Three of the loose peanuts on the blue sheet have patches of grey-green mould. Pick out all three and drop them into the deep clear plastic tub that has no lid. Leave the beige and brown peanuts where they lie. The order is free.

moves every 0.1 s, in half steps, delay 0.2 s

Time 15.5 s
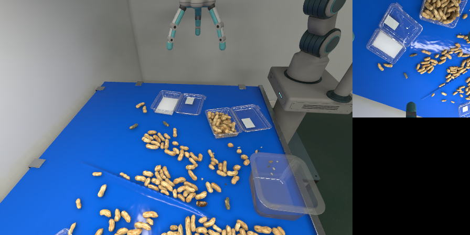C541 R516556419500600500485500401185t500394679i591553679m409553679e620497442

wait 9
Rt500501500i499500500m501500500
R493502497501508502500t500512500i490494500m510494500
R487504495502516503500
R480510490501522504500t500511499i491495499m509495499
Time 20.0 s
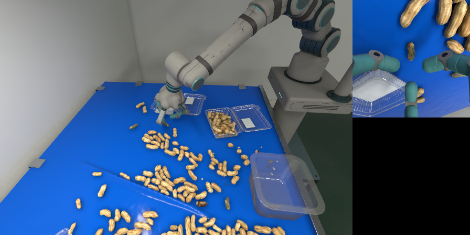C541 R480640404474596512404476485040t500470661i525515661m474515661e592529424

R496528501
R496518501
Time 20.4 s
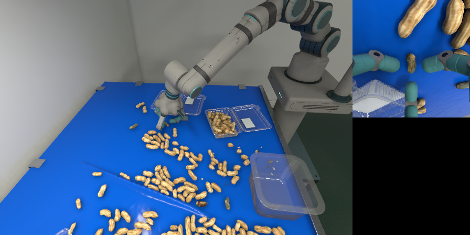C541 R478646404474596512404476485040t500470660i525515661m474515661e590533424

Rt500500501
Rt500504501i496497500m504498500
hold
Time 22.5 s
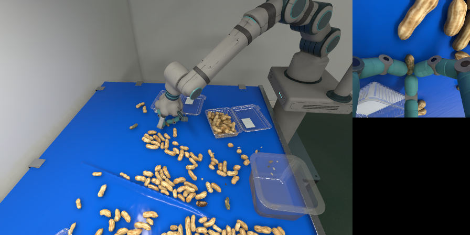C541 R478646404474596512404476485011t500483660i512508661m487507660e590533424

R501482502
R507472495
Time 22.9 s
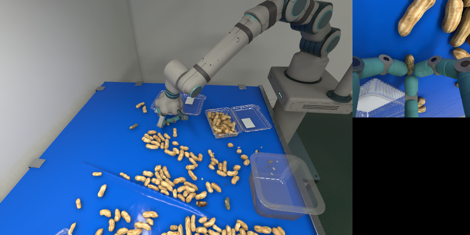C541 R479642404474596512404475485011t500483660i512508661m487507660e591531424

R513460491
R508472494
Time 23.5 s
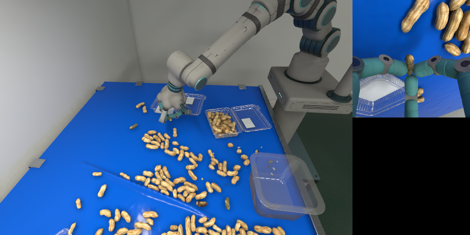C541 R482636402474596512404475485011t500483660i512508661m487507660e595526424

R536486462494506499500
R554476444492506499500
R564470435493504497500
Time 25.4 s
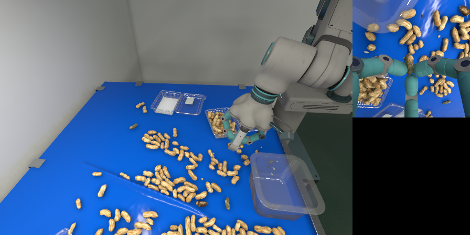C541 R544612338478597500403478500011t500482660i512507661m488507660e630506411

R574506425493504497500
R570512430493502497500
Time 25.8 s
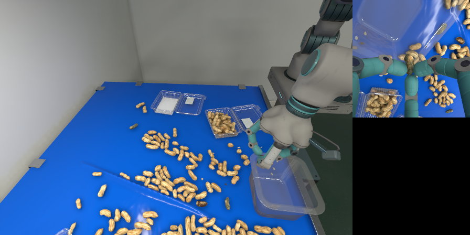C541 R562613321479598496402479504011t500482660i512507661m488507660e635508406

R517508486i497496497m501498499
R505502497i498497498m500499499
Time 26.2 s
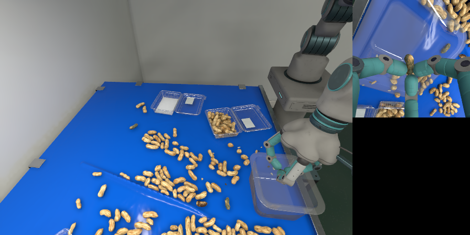C541 R567615316480598495402480505011t500483660i512507661m488507660e637509404

Rt500502499i499498499
R500500500t500501499i500499499m501500500
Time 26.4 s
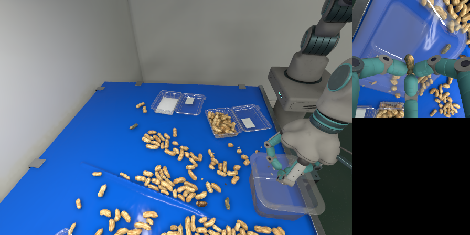C541 R567615316480598495402480505011t500483660i512507661m487507659e637509404

Rt500499500i501501500m499501500
Rt500496500i503502500m497502500
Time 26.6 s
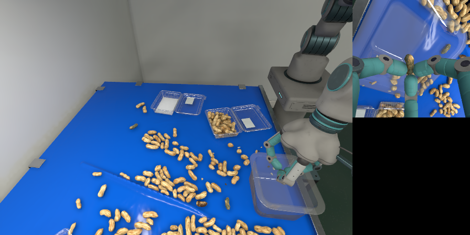C541 R567615316480598495402480505011t500483660i512507661m487507659e637509404

Rt500494500i504503500m495503500
Rt500488500i513507500m488507501
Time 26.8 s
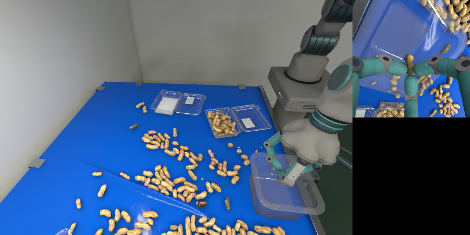C541 R567615316480598495402480505013t500481660i513508661m487507659e637509404

Rt500491500
hold
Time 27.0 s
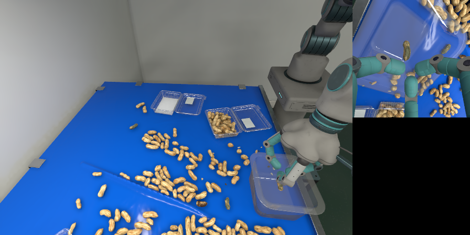C541 R567615316480598495402480505023t500476660i517510661m483510659e637509404

Rm496502501
hold
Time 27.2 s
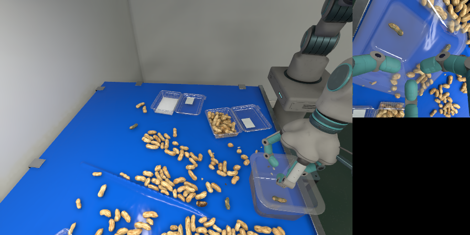C541 R567615316480598495402480505038t500470660i525514661m476514660e637509404

Rt500500501
hold
hold
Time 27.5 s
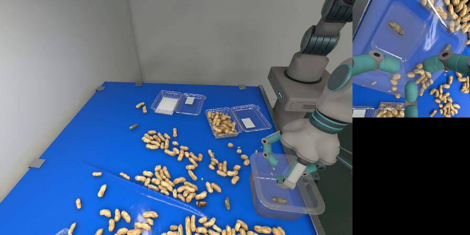C541 R567615316480598495402480505040t500470661i526515661m474514661e637509404

hold
R480490514498500501500
R459482532497502502500
R437476550493504505500
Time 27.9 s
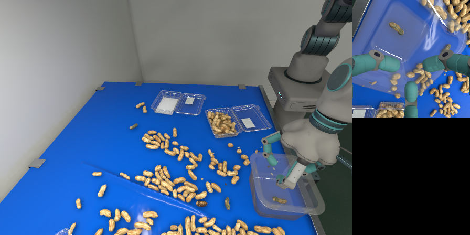C541 R564614318480598494402480506040t500470661i526515661m474514661e636509405

R424478559493504505500
R416484565493504505500
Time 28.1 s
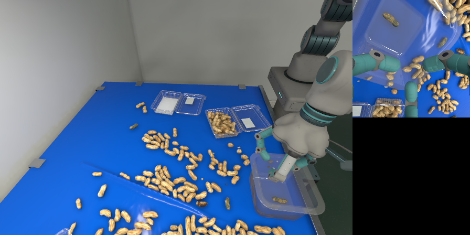C541 R559612322478597492403479507040t500470661i526515661m474514661e635507408

R415492563493504505500
R414498562493504505500
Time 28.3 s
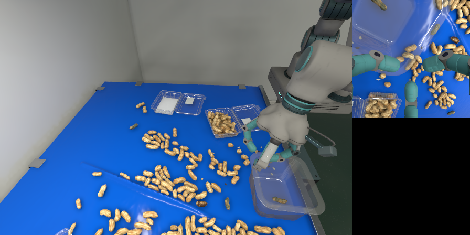C541 R549610329477597490403478509040t500470661i526515661m474514661e632505412

R412502563493504505500
R413508564493504505500
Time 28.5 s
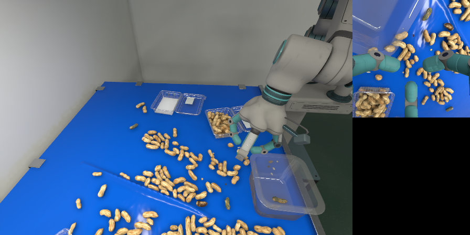C541 R540610336475596488403477511040t500470661i526515661m474514661e629505415

R417514567493504505500
R419520565493504505500
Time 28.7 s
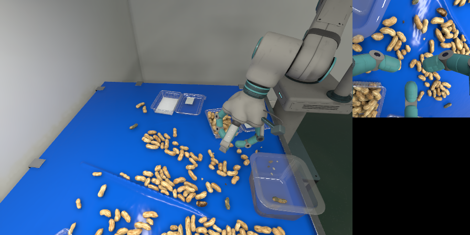C541 R528611345474595485404476514040t500470661i526515661m474514661e626505417

R418522561493504505500
R420524560493504505500
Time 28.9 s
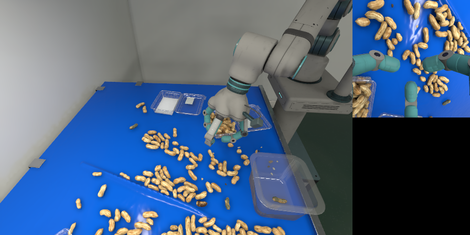C541 R521613350472595483404475515040t500470661i526515661m474514661e622506419

R422526563493504505500
R422528563493504505500
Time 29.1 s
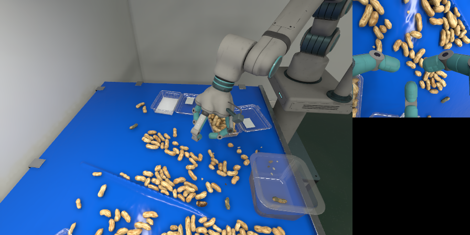C541 R512616356471594481405474517040t500470661i526515661m474514661e617508420

R421530561493504505500
R419532563493502505500
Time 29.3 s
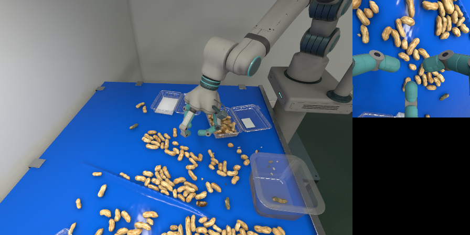C541 R503619363470593480406473519040t500470661i526515661m474514661e613511422

R418532561492502506500
R418532561491504504500
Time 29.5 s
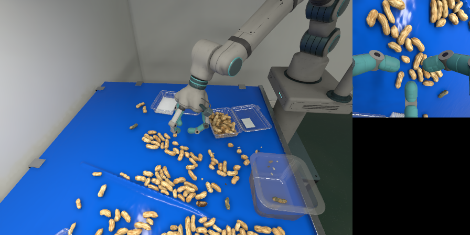C541 R494623370468592477406473520040t500470661i526515661m474514661e607514424

R419530563492504503500
R419532563493504505500
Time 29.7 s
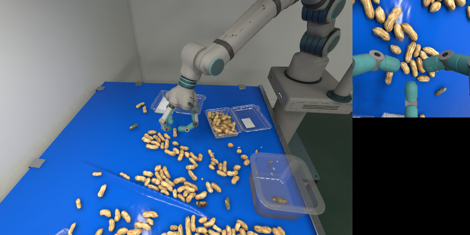C541 R485626376467591475407472523040t500470661i526515661m474514661e601518426

R421532561492504506500
R422532563492504506500
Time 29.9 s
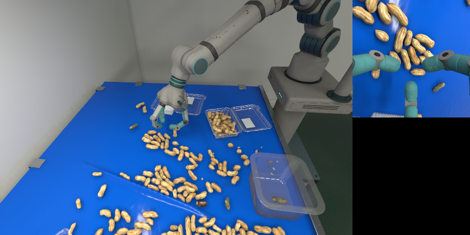C541 R476629383465590473407472525040t500470661i526515661m474514661e595524428

R419530563491504504500
R415528561491504504500
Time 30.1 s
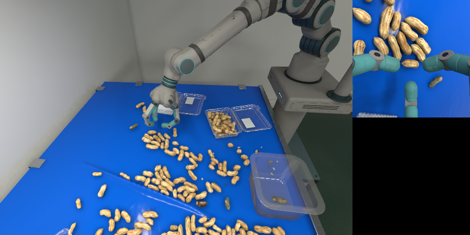C541 R467633390464588471408471527040t500470661i526515661m474514661e590530431

R417524559492504506500
R435516547493504505500
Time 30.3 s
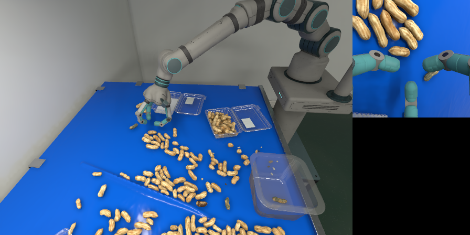C541 R458636397462587468409471529040t500470661i526515661m474514661e584538434

R456506531495502503500
R476500515497502502500
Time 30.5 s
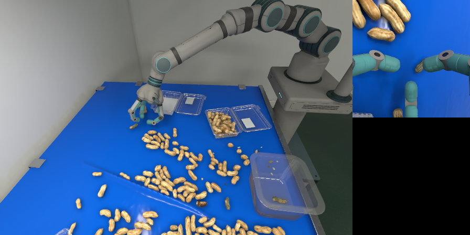C541 R451638402461586467410471531040t500470661i526515661m474514661e579545436

hold
hold
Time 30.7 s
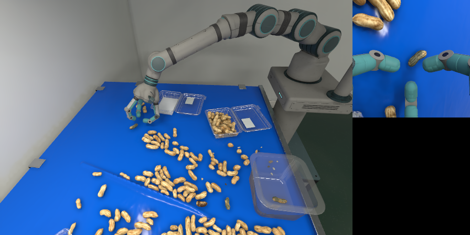C541 R448638404460585466410471532040t500470661i526515661m474514661e578549437

hold
hold
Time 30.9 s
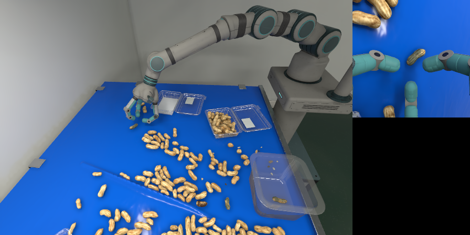C541 R447638404460585466410471532040t500470661i526515661m474514661e578549437

hold
R483510487
R468520476
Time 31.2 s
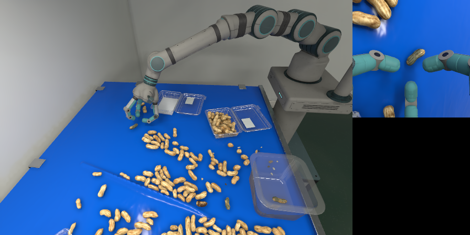C541 R447638404460585466410470532040t500470661i526515661m474514661e578548437

R470530475
R473526480
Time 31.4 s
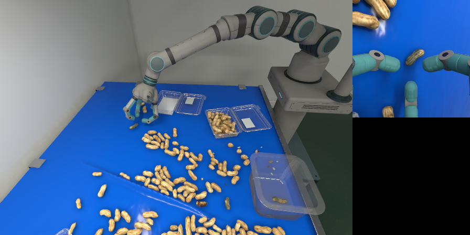C541 R445640402460585466410471532040t500470661i526515661m474514661e576556436

R482522486
R489516491
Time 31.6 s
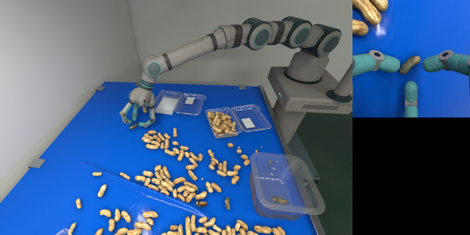C541 R442643399460585466410471532040t500470661i526515661m474514661e574566435

hold
R499510498
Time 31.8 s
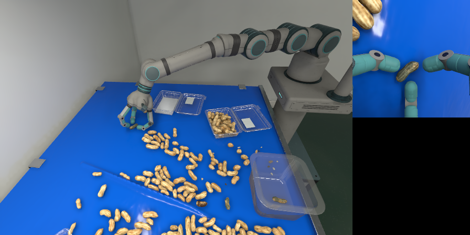C541 R440645398460585466410471532040t500471661i526515661m474514661e573571434

hold
Rt500505500i495497500m504498500
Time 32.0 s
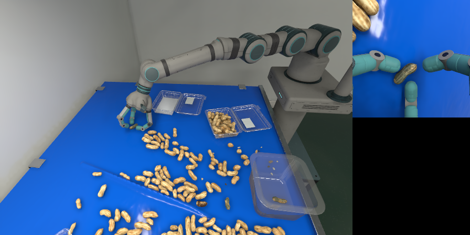C541 R440645398460585466410471532039t500471661i526515661m474514661e573572434

hold
Rm504498500
Rt500504500i495497499m504498500
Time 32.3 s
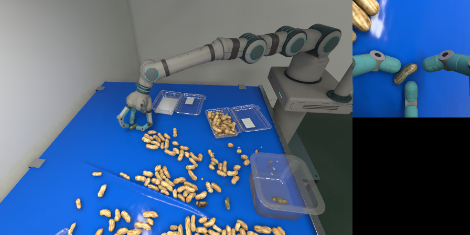C541 R440645398460585466410471532036t500473660i524514661m476514661e573572434

Ri495497500m504498500
Rt500503501m504498500
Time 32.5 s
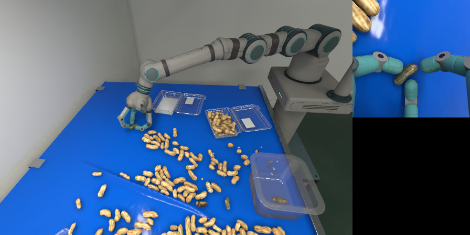C541 R440645397460585466410471532030t500476660i521512661m478512661e573572434

Rt500504501i496498500m504498500
Ri495497500m504498500
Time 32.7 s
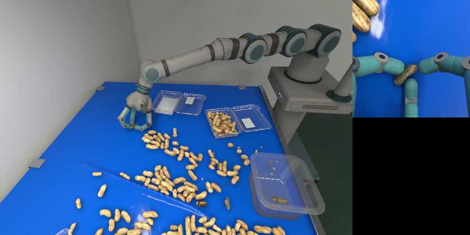C541 R440645397460585466410471532024t500478660i518510661m480511661e573572434

Rt500505500m504498500
Rt500505500i495497500m504497500
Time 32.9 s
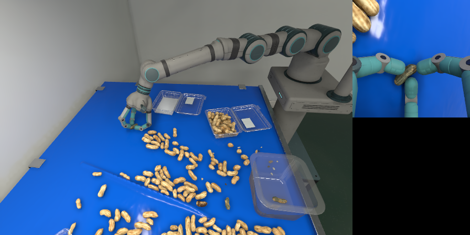C541 R440645397460585466410471532020t500480661i516509661m483510661e573572434

Rt500500499i499499499m501500499
Rt500501498i496498497m503498497
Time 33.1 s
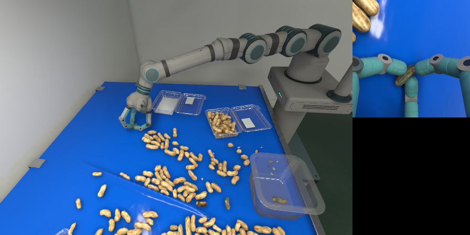C541 R440645397460585466410471532015t500482661i514508662m484509661e573572434

Rt500502497i495497495m504497496
R501504502
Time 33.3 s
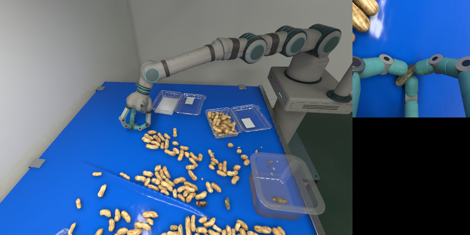C541 R440645398460585466410470532015t500482661i514508662m485509661e573572434

hold
Ri496498498
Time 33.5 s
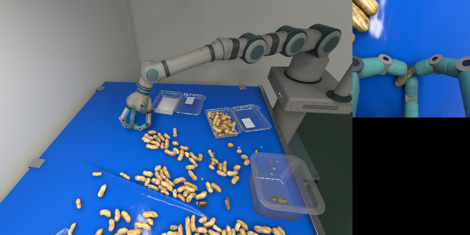C541 R440645397460585466410470532015t500482660i513508661m485509661e573572434

hold
R501502502
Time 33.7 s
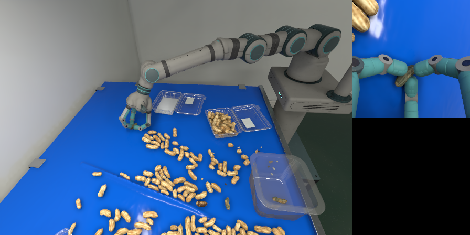C541 R440645398460585466410470532014t500482660i513507660m485509661e573572434

R501496502
R504488502
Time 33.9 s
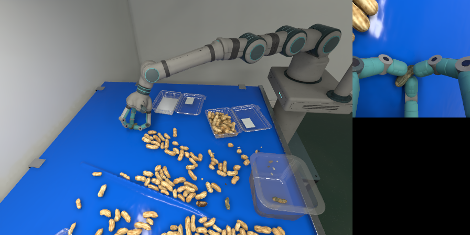C541 R440645398460585466410470532014t500482660i512507660m485509661e573572434

R511476502t500502499i499500500
R517464500i502501501m503498498
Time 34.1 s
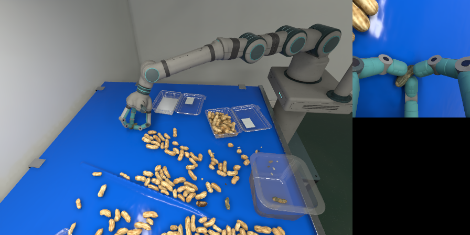C541 R440645398460585466410470532013t500482660i511507659m485509661e574570434

R521458502m503497497
R520460503m502497498
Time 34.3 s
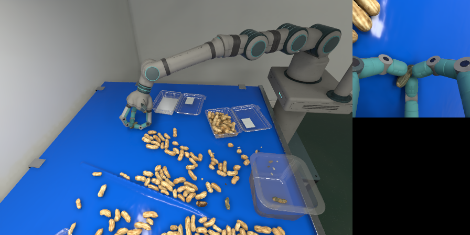C541 R441642398460585466410470532012t500482660i510506659m485509661e575562434

R511474502i499499499
R504492499t500501499
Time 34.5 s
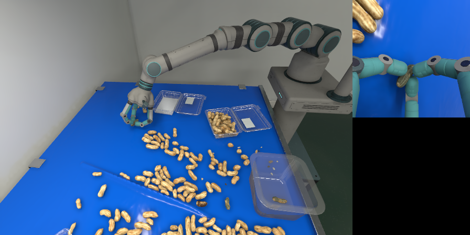C541 R444636398459585466410470532013t500482660i512507660m485509661e576555435

hold
hold
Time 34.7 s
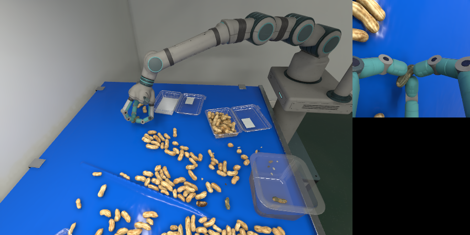C541 R445636398460585466410470532013t500482660i512507660m485509661e577553435

hold
hold
